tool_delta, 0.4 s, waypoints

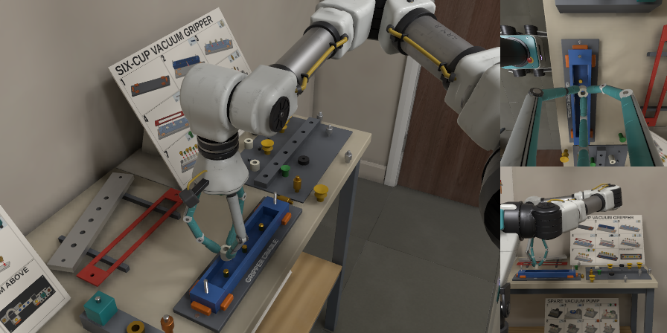R -54 592 582, 0 100 1, -51 -1 86, 17, tips 0 -16 198, 12 7 198, -13 7 199. Base. Camera 659, -1 59 81, 100 2 0

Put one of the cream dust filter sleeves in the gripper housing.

R508486512501500500485t500506498i491497497m508495497 B500500500
